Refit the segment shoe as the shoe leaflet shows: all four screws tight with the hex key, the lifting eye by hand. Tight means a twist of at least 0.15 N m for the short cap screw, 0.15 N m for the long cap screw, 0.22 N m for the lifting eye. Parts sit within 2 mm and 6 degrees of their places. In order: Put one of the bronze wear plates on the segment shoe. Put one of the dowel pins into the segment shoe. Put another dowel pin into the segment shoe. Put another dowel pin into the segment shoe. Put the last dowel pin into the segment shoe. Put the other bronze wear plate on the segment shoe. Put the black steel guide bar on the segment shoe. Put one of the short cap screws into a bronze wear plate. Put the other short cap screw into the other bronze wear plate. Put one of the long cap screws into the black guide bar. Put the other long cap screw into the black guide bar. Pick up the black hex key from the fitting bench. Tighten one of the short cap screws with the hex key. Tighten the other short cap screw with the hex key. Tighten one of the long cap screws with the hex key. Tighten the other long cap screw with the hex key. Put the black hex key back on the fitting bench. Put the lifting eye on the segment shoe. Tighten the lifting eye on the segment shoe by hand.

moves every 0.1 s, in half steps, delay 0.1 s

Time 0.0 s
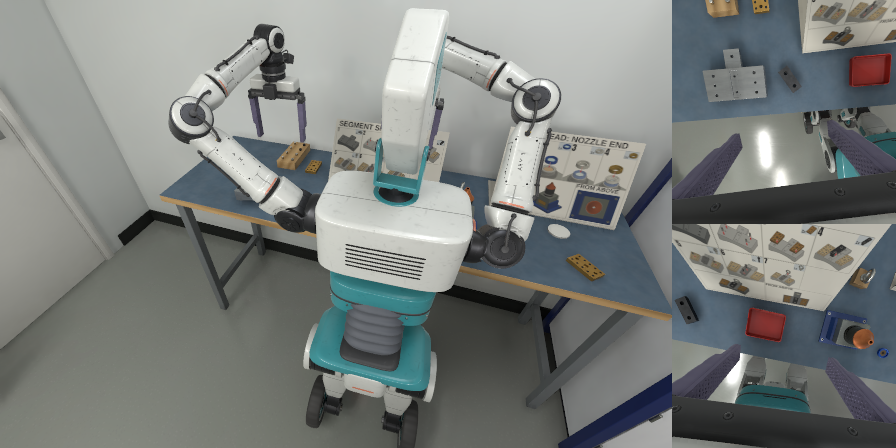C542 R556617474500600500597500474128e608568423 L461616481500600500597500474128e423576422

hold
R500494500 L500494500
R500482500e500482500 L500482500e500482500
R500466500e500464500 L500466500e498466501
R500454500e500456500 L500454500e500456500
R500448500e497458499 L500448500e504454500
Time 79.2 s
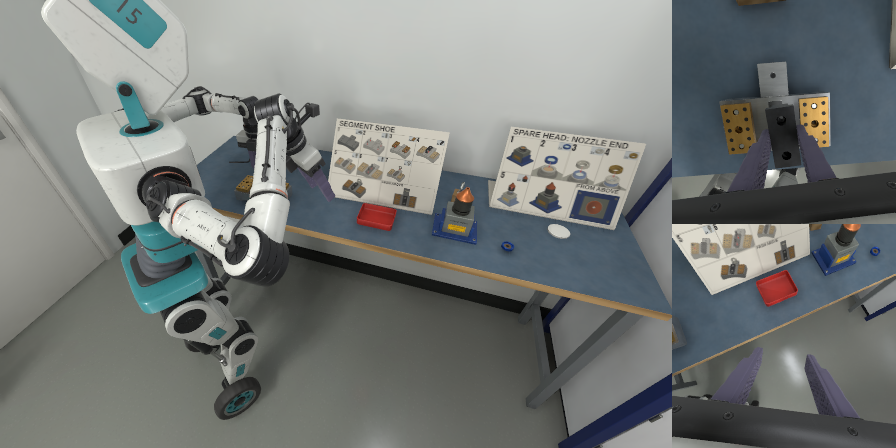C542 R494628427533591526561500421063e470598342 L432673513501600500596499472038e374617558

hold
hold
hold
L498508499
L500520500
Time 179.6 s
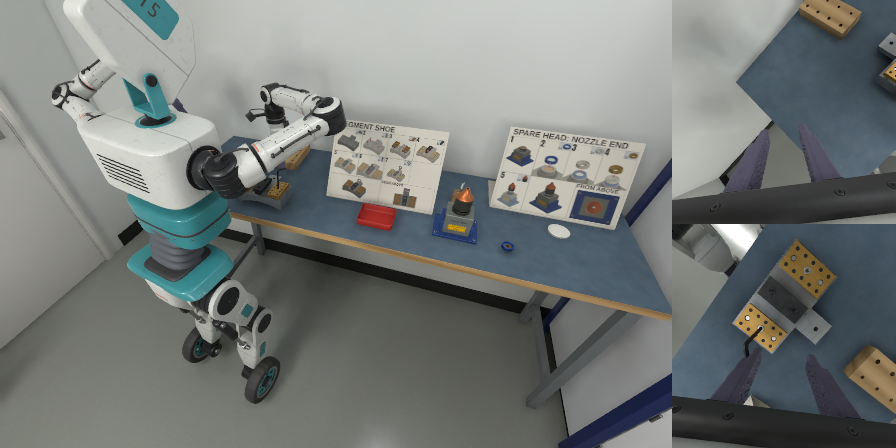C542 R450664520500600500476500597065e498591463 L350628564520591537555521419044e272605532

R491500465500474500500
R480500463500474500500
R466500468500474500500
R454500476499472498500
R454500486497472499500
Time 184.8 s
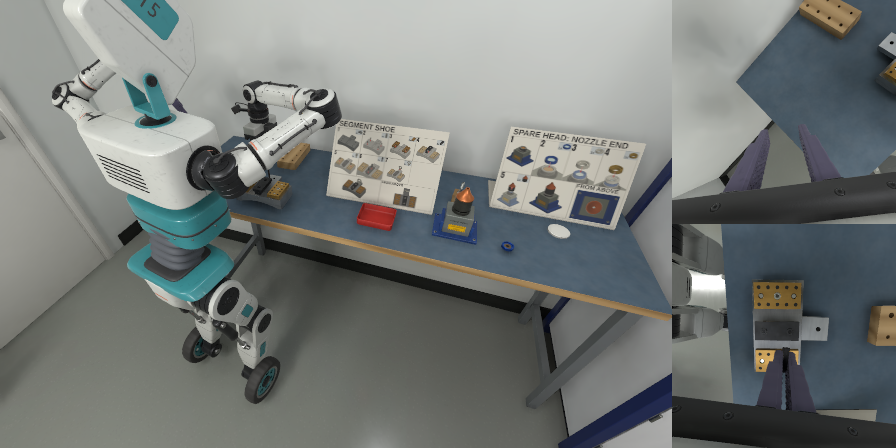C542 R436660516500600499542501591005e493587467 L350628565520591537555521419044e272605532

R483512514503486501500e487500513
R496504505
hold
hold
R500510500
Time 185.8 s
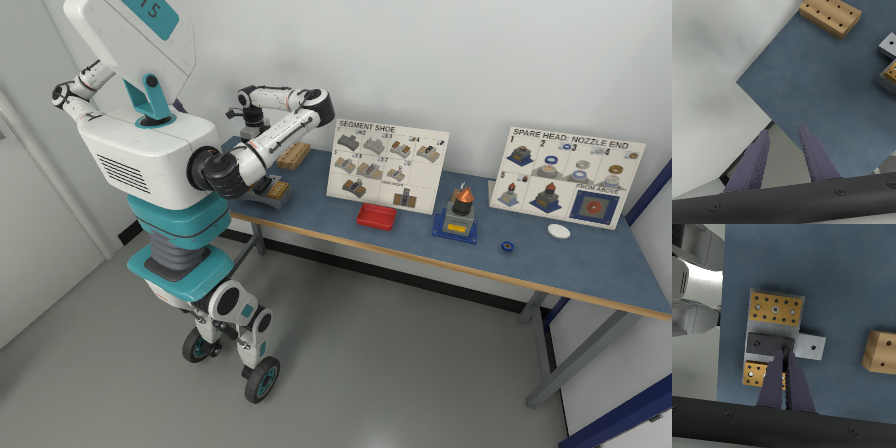C542 R432666519500600500532500595005e490589472 L350628565520591537555521419044e273605532

hold
hold
R500500500498544501500
R501500502498590501500e496486498
R501500502498606501500
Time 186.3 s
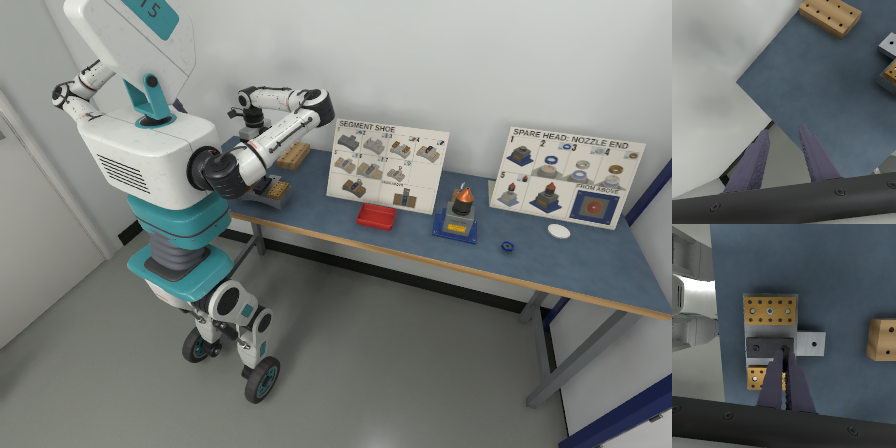C542 R432666520500600500553500585005e490589472 L350628565520591537555521419044e273605532

R501500502500606500500
R503500501500606500500e495478496
R503500501500606500500
R503500501500606500500
R502500499499608498500e489474495
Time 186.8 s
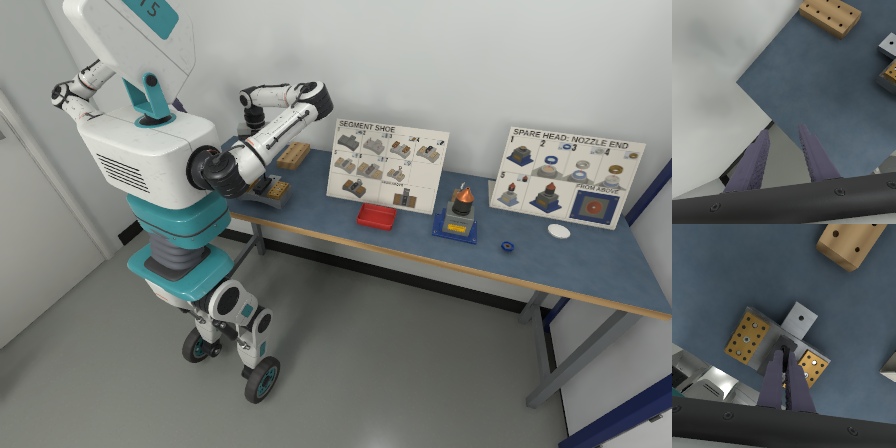C542 R432666520499600500600501500005e488584472 L350628564520591537555521419044e272605532

R502500499499608498500
R502500499500606500500
R502500499500606500500e489476495
R502500499500600500500
R502500499499562498500
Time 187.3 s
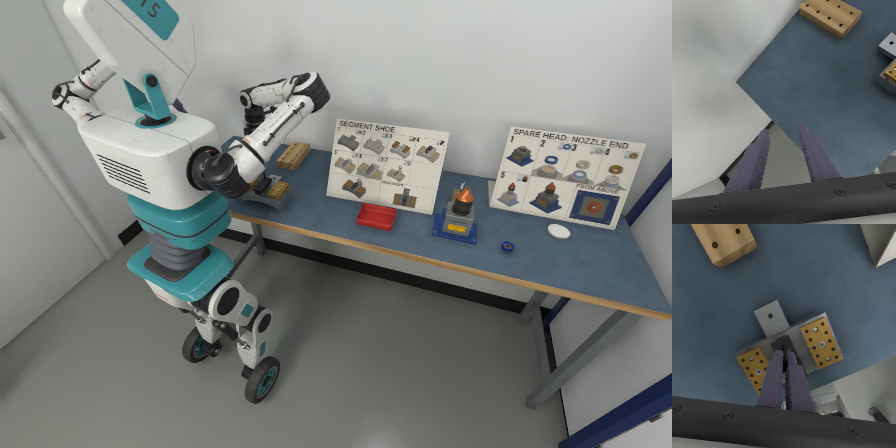C542 R433667519499600500553500415005e486578470 L350628564520591537555521419044e272605532

hold
hold
R502500499500500500500
R500500500500502500540
R500500500500502500540
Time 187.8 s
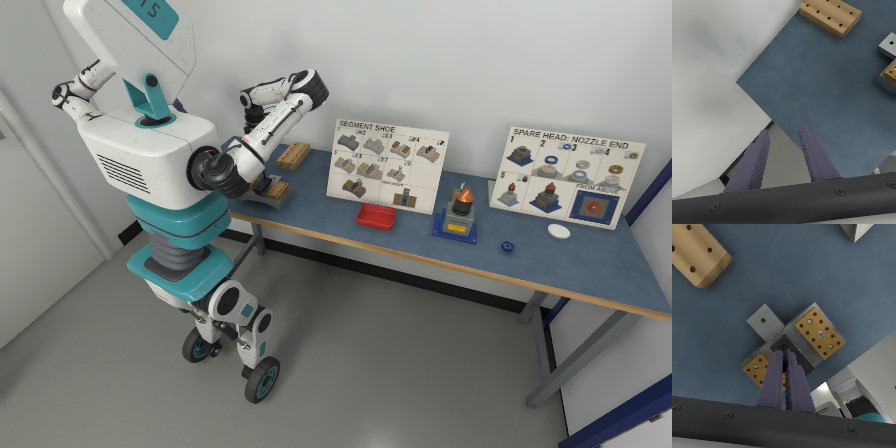C542 R433667519499600500537500407005e485576470 L350628565520591537555521419044e272605532

R500500500499500498540
R500500500499500498540
R500500500500500500540
R500500500500500500521
hold
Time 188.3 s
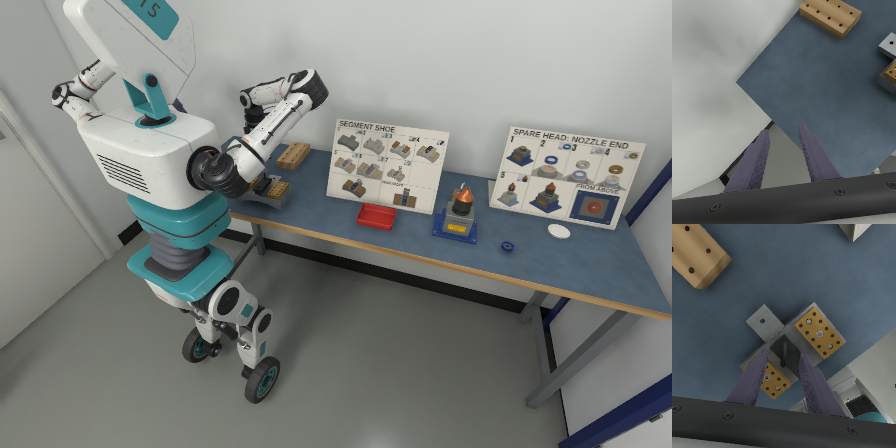C542 R433667519500600500536500407045e485576470 L350628565520591537555521419044e272605532

hold
hold
hold
R500498500
R499482498
R501466497500498500500
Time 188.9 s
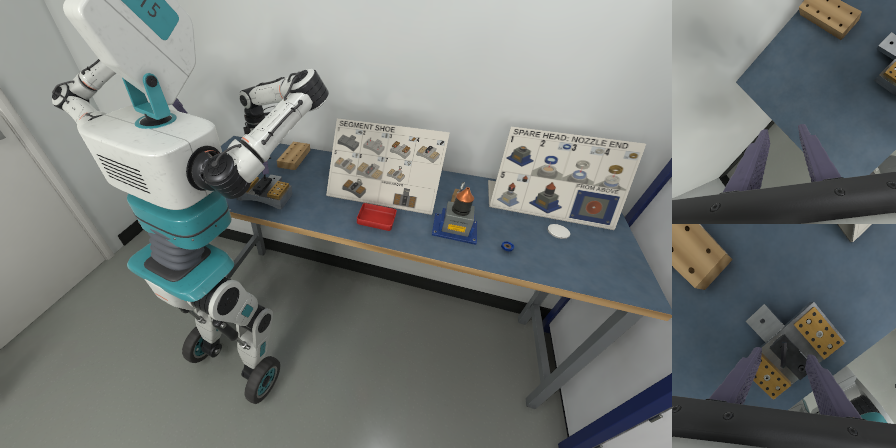C542 R433666519500600500536500407066e485576470 L350628564520591537555521419044e272605532

R517474493500488500500
R535492488500478500500
R545500488500474500500
R545500491500474500500e527506472
R538500488500474500500
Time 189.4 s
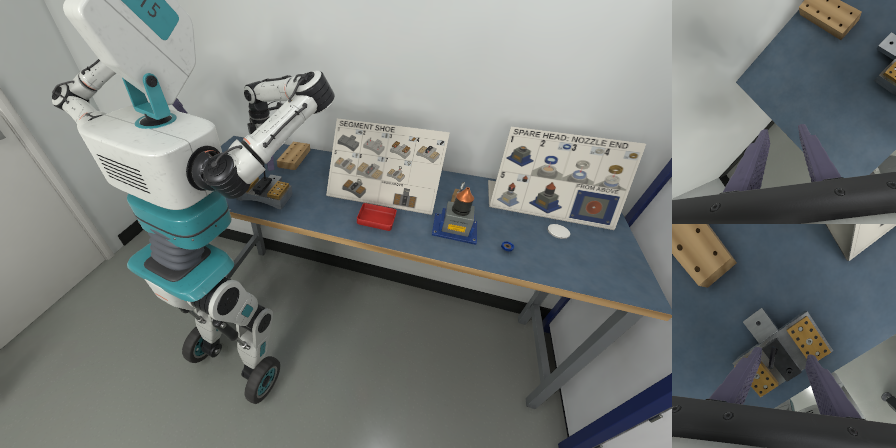C542 R439662517500600500549500413066e490576465 L350628564520591537555521419044e272605532

R529500482500474500500
R518500473500474500500
R506500467499474498500
R488500465499474498500
R471500464500474500500
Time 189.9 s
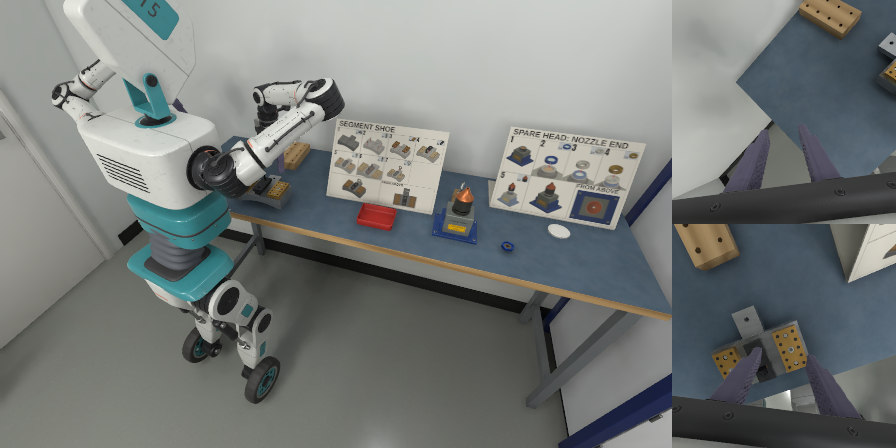C542 R445662511499600500569500428066e496578457 L350628564520591537555521419044e272605532

R465500478500474500500
R467500494500474500500e484492519
R468500510500472500500
R474500523500472500500
R482500534500474500500
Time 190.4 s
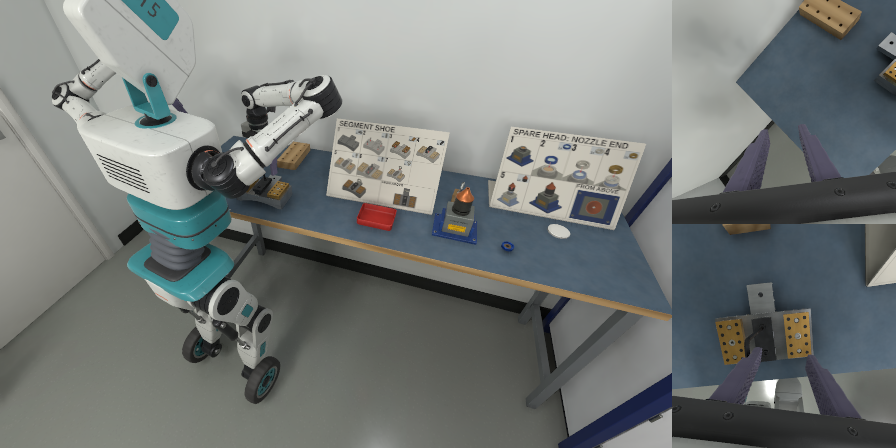C542 R437662507500600500585500448066e493577460 L350628564520591537555521419044e272605532

R491500543500474500500
R503500554500474500500
R517500561500474500500
R528500551501474502500
R535500537501474502500
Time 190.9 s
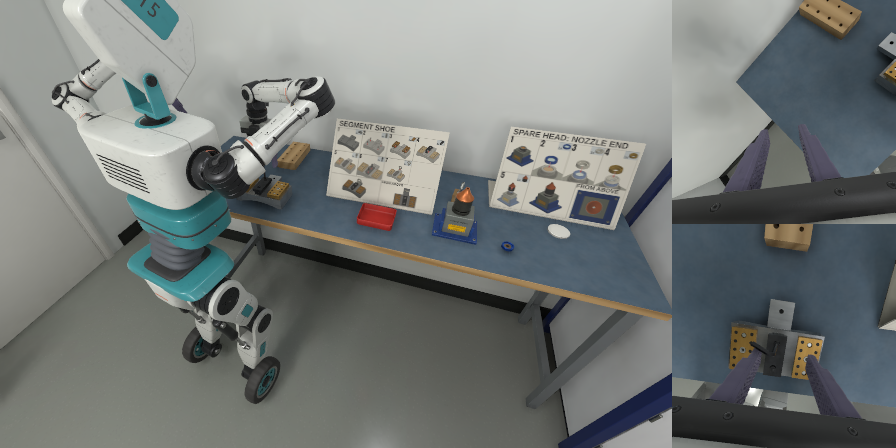C542 R436662520500600500596500471066e489581469 L350628564520591537555521419044e272605532

R536500521502474499500e508506494
R535500508502474499500
R531500496502474499500
R526500482500474500500
R517500464500474500500
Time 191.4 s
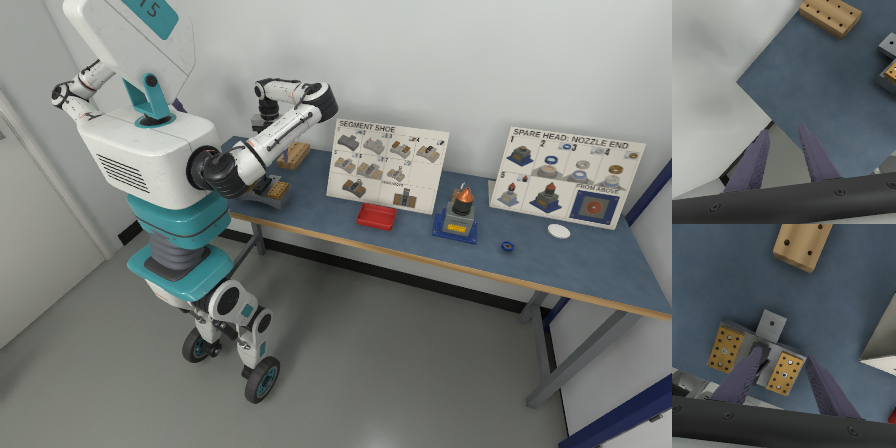C542 R445662525500600500600500496066e492584467 L350628565520591537555521419044e272605532

R507500454500474500500
R494500460500474500500
R481500472500474500500
R470500484499474498500
R466500497499474498500e484492519
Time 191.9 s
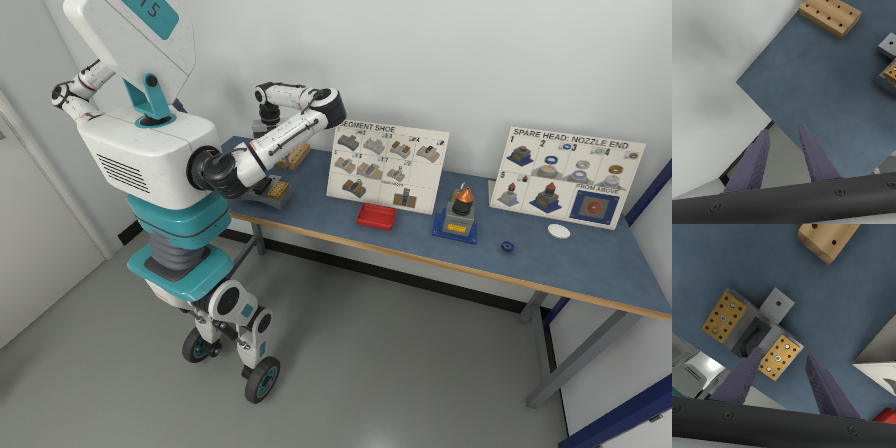C542 R446662515500600501598500521066e497585461 L350628564520591537555521419044e272605532

R462500509498474501500e478494527
R461500522498474501500
R462500540500474500500
R468500556500474500500
R481500557501474502500
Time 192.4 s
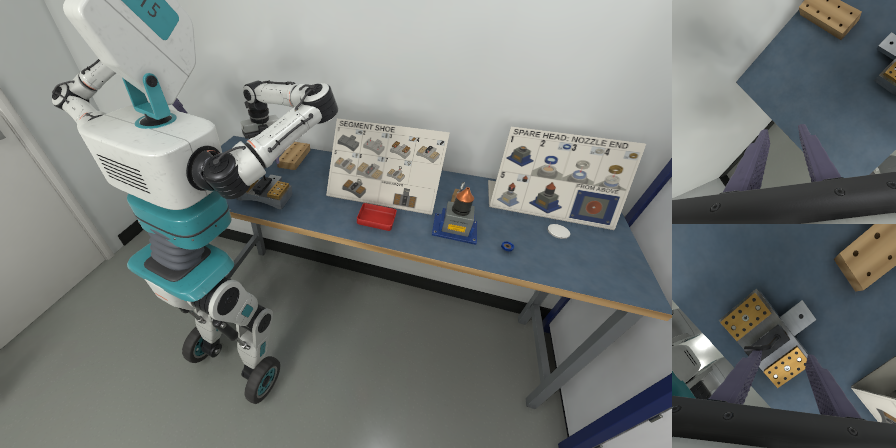C542 R436662520500600500589500545066e490584469 L350628564520591537555521419044e273605532

R497500548501474502500
R510500539503474501500
R519502531502474499500
R527500518502474499500
R532500507500474500500e514502488
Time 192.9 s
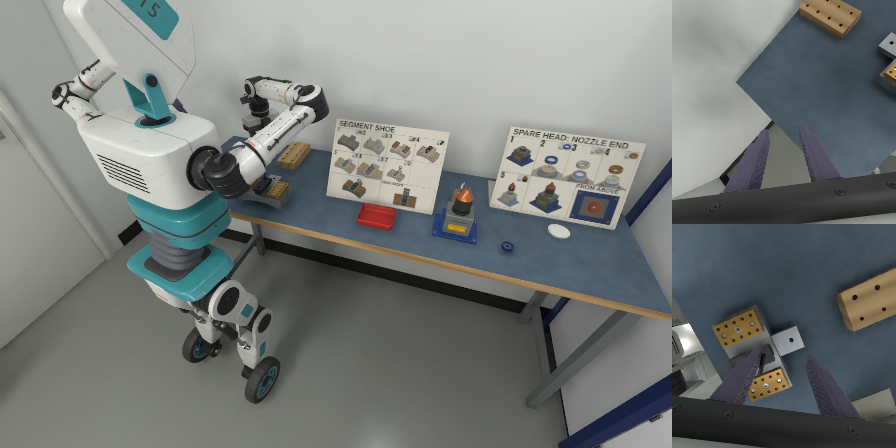C542 R436662532500600500575500566066e485588476 L350628564520591537555521419044e272605532

R538500491500474500500e523500477
R538500474502474499500e531498467
R526500467502474499500
R509500467500474500500
R491500470500474500500
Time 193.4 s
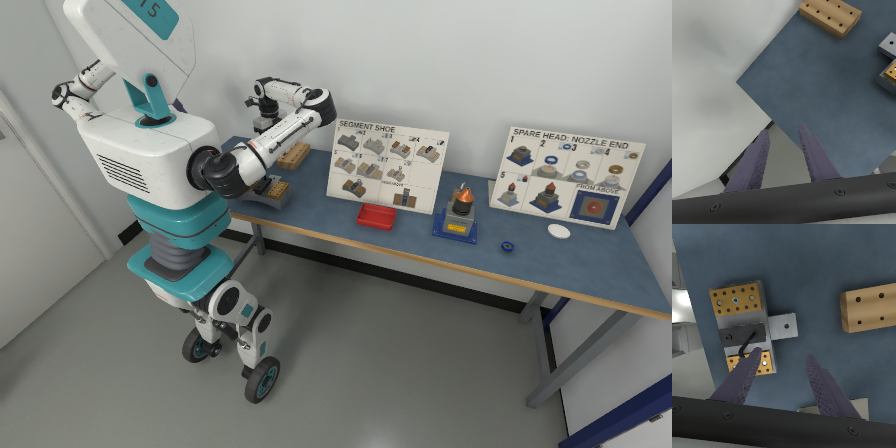C542 R444662528500600501556500583066e492589470 L350628564520591537555521419044e272605532

R479500473500474500500
R468500478500474500500
R457500486497472499500
R444500500497472499500
R437500514500474500500
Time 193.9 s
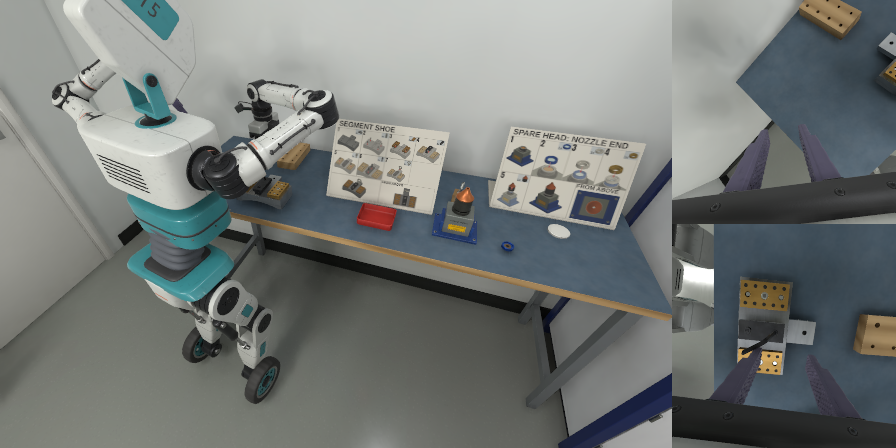C542 R438662522500600500533500594066e492589470 L351628564520591537555521419044e272605532

R447500525501474502500
R461500532500474500500e465498531
R478500535500474500500
R491500536501474502500
R505500533501474502500
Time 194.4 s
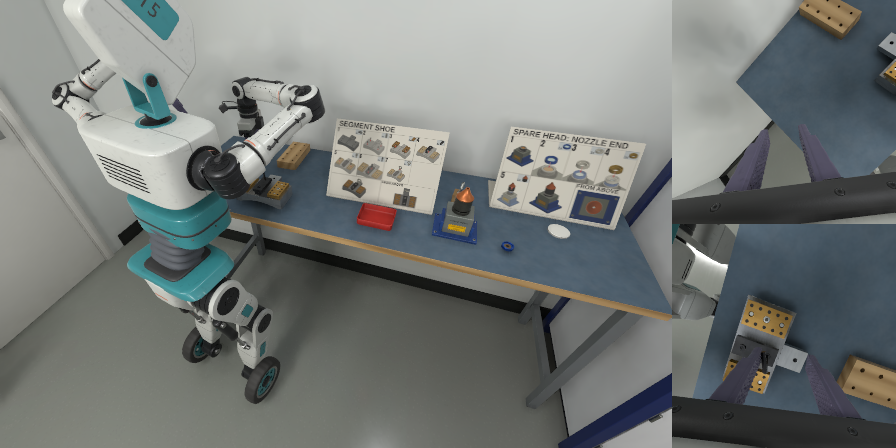C542 R426662529500600500508500600066e482589480 L350628564520591537555521419044e273605532

R516500528500474500500
R532500519500474500500
R546500510503474501500
R543500495502474499500
R531500481500474500500
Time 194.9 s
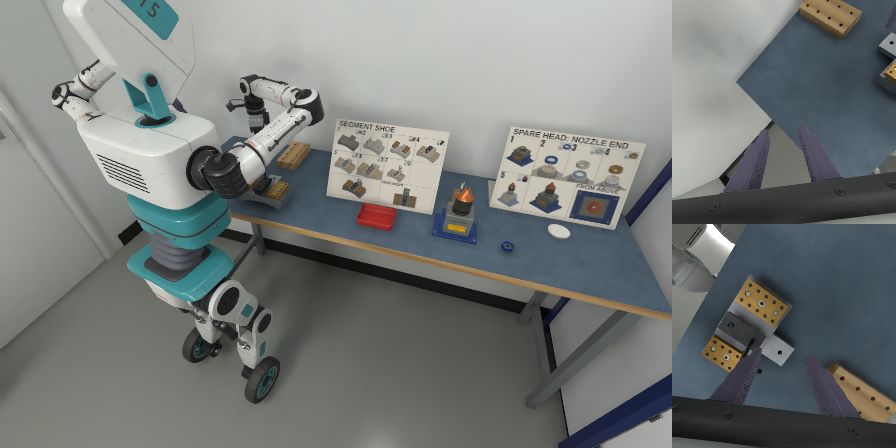C542 R432662535500600500483500599066e483592480 L350628565520591537555521419044e272605532

R516500474500474500500
R506500467500474500500e518494480
R493500461500474500500
R481500462499474498500
R466500468499474498500
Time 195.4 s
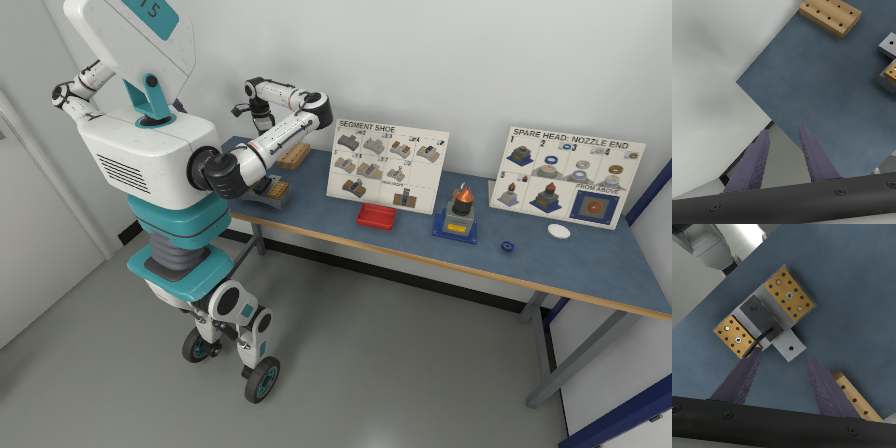C542 R436662529500600501462499592066e489592474 L350628565520591537555521419044e272605532

R454500476500474500500
R454500483498474501500
R464500486498474501500
R479500490500474500500
R497502492500476500500
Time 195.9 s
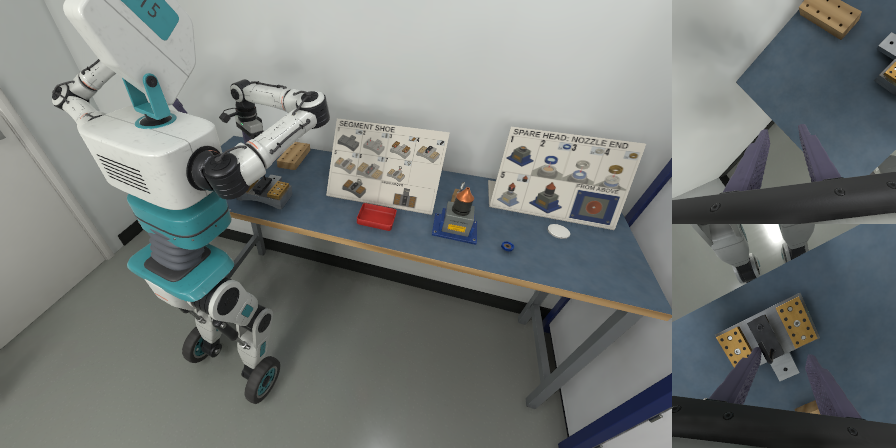C542 R425662521500600500437500578066e486592477 L350628565520591537555521419044e273605532

R528510491504486495500e519498482
R550520488509496492500e532498468
R538526491e524508479
R513528498502500499500e510510493
R500518500e501506502
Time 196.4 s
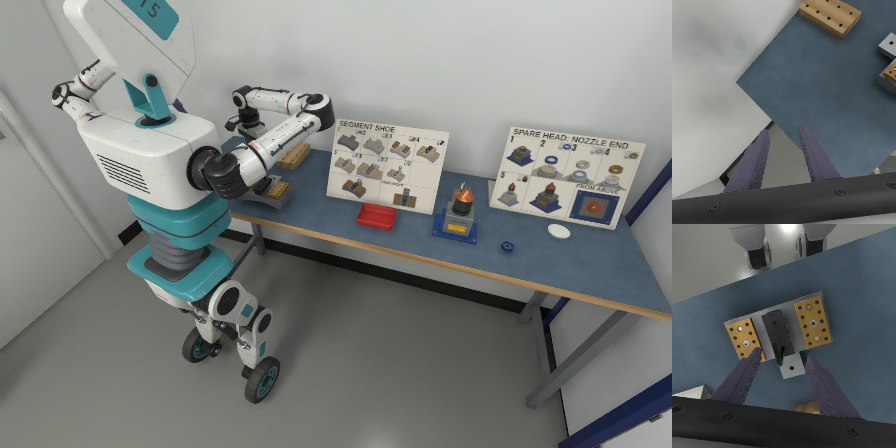C542 R431665518504600504429500570066e490593473 L351628564520591537555521419044e272605532

hold
R500500500
hold
R501500502500500500460
R500500500500500500460
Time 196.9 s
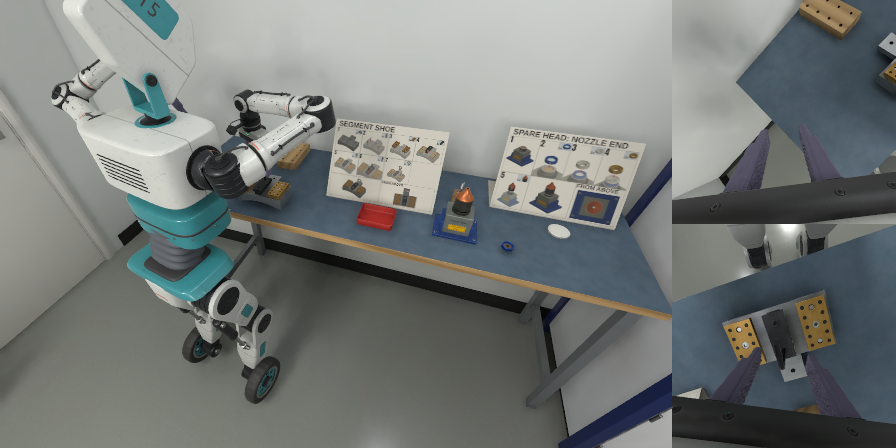C542 R431668518504600504429500570066e491594473 L350628564520591537555521419044e272605532

R500500500500500500460
R500500500500500500460
R500500500500500500463
hold
hold
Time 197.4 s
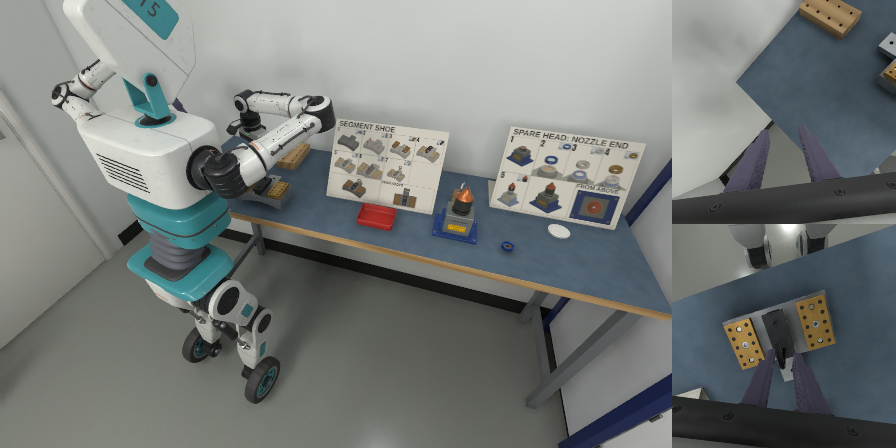C542 R431668518504600504429500570026e491594473 L350628564520591537555521419044e272605532

hold
hold
hold
R500500500500502500500
R501498502496514505500
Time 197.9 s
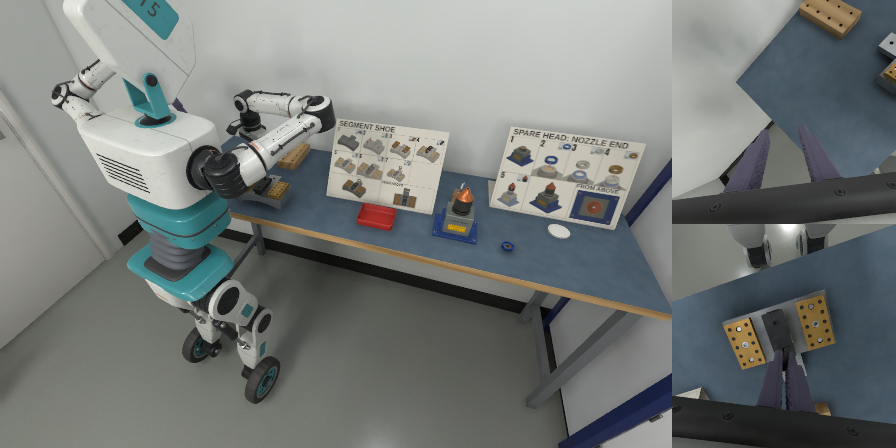C542 R431668519504600505429500570005e491594473 L350628565520591537555521419044e272605532

R503498505491528508500
R502500503493554507500
R501500502499580503500
R500500500500590500500e498484497
R500500500500592500500
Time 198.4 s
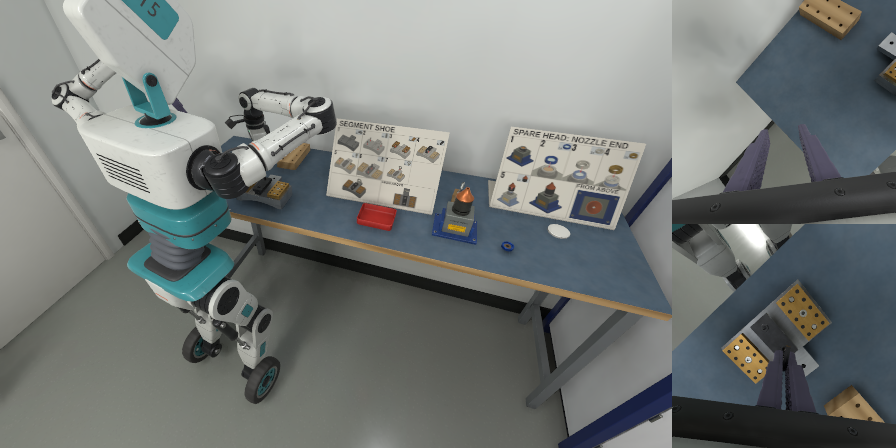C542 R432668519500600500462500593005e491595473 L350628565520591537555521419044e272605532

R500500500500592500500
R500500500500592500500e496484498
R500500500500594500500
R500500500499590498500
R500500500498558501500
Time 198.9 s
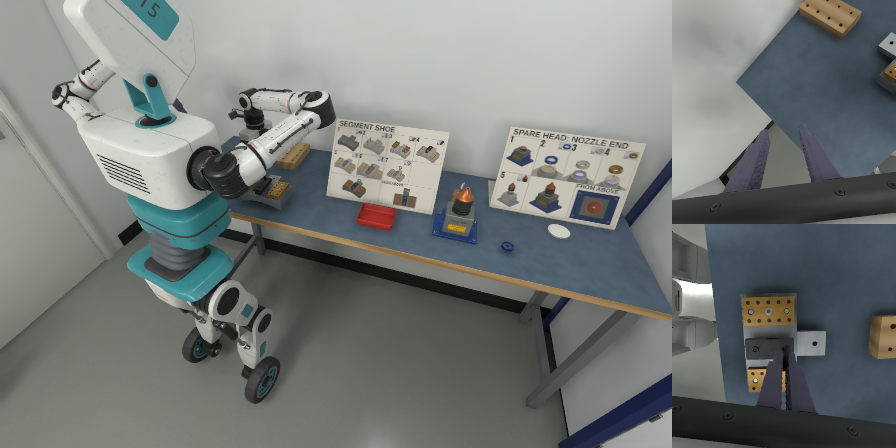C542 R432668519500600501554499584005e490591472 L350628564520591537555521419044e273605532

R500500500498522501500
hold
hold
R500500500500482500500
R500498500500464500500
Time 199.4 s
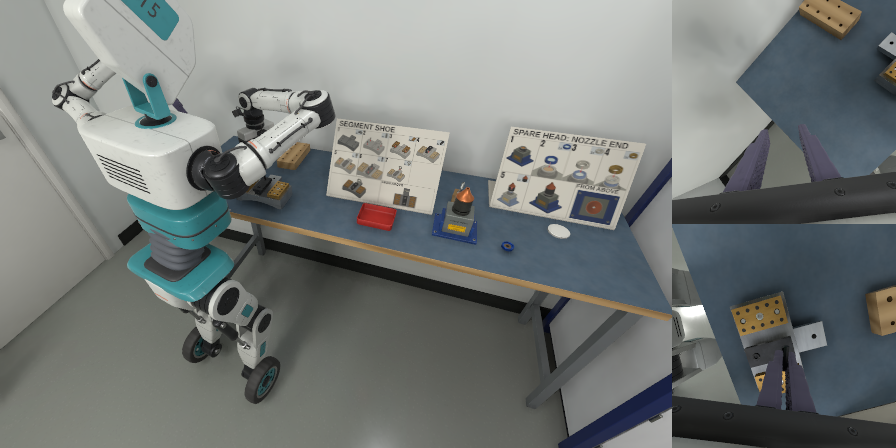C542 R432668519500600500566500575005e490590472 L350628565520591537555521419044e273605532

R500486500500472500500
R499472496500488500500e500482493
R490466471500486500500
R483470446500476500500
R480488443500470500500
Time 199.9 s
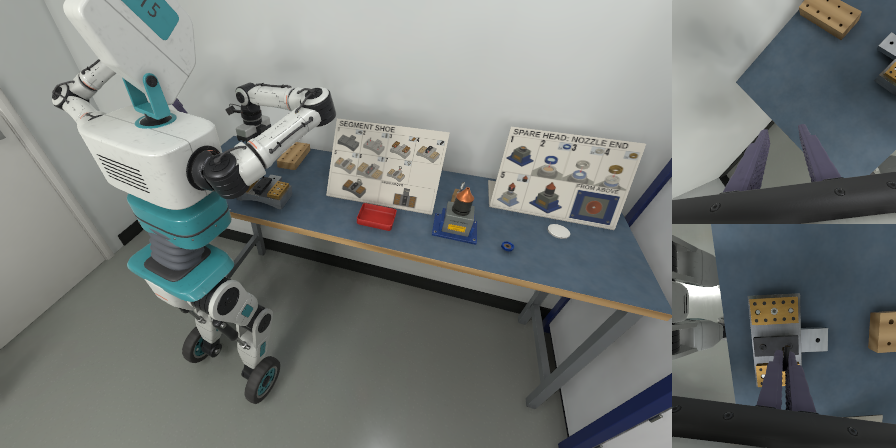C542 R430662515500600501548500588005e490588471 L350628565520591537555521419044e272605532

R484508453498470501500
R492510474498482501500
R497504492
hold
hold
R500510500
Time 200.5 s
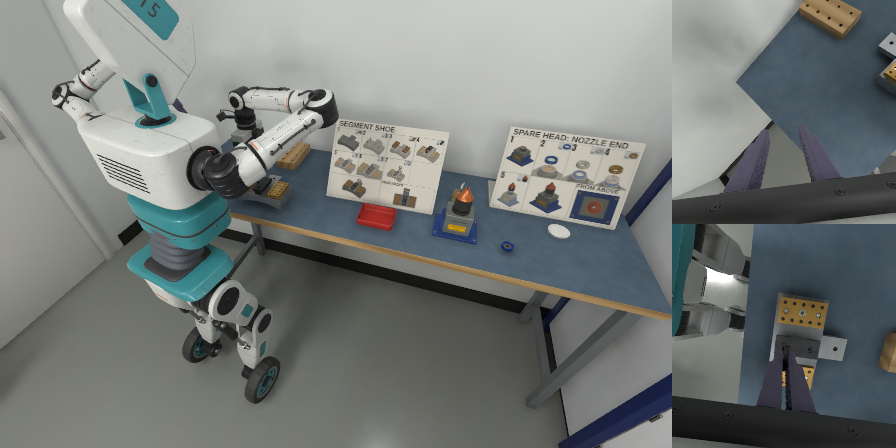C542 R428662507500600500532500595005e492588469 L350628564520591537555521419044e272605532

R500520500499500498500
R500520500
R499514503
R500508500
hold
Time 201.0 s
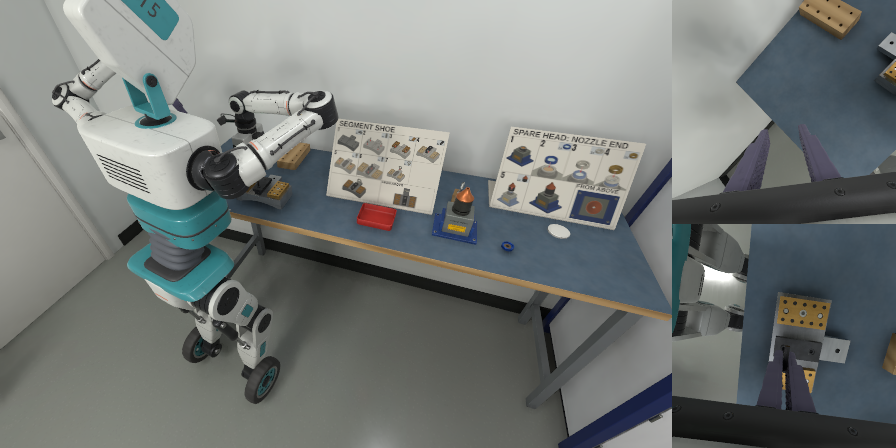C542 R428666507500600500532500595005e492590470 L350628565520591537555521419044e272605532

hold
R500500500500546500500e498486497
R501500502500590500500
R501500502500606500500
R501500502500606500500e493478497
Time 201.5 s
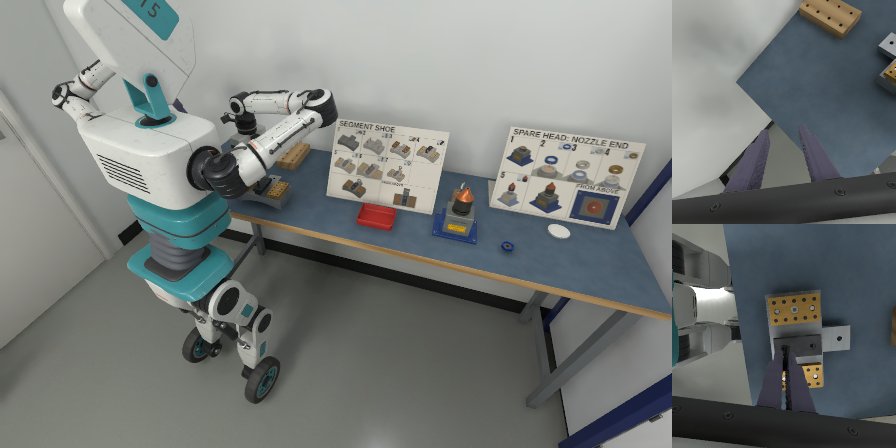C542 R428667507500600500562500579005e492588469 L350628564520591537555521419044e273605532

R501500502500606500500
R501500502500606500500
R500500500500606500500e491474494
R500500500500608500500
R500500500500608500500
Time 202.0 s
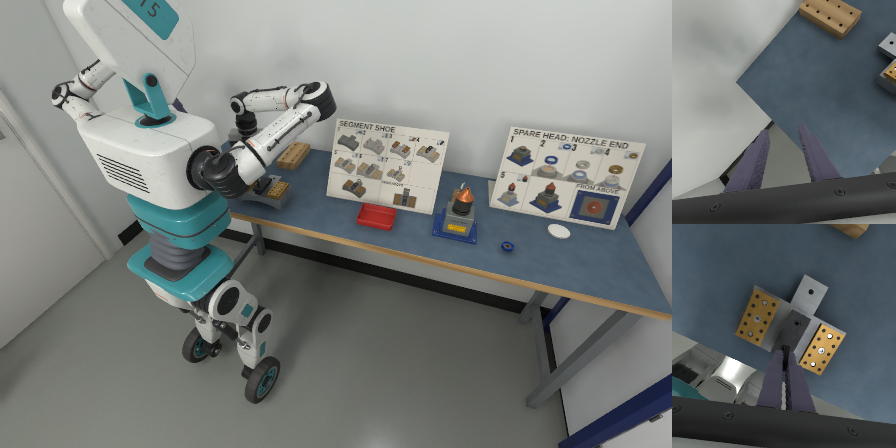C542 R428667507500600500599500489005e490582468 L350628564520591537555521419044e272605532

R500500500500606500500
R502500499500606500500e488472494
R502500499500600500500
R500500500502562499500
hold
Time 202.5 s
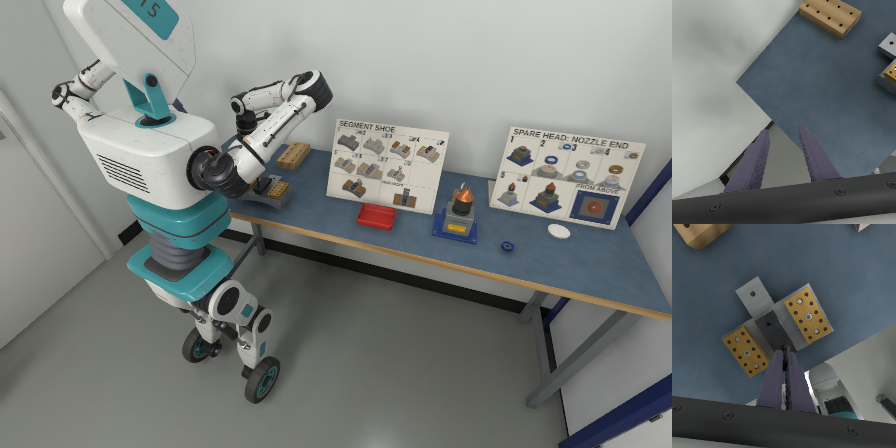C542 R428667507499600500545500411005e487576467 L350628564520591537555521419044e272605532

R501500502500502500500
hold
R500500500500502500540
R500500500502502499540
R500500500502500499540
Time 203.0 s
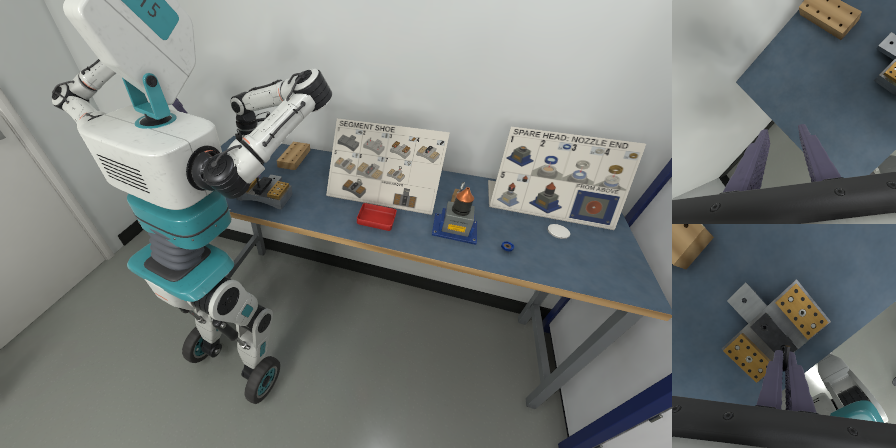C542 R428667507500600500536500407005e487575467 L350628564520591537555521419044e272605532

R501500502500498500540
R501500502500500500540
R500500500500500500535
hold
hold
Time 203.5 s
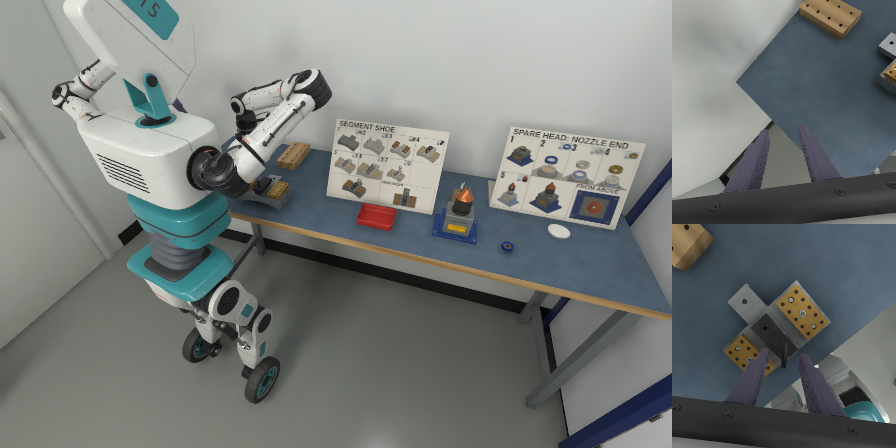C542 R428667507500600500536500407045e487575467 L350628565520591537555521419044e272605532

hold
hold
R500496500
R499480498
R501466497500498500500
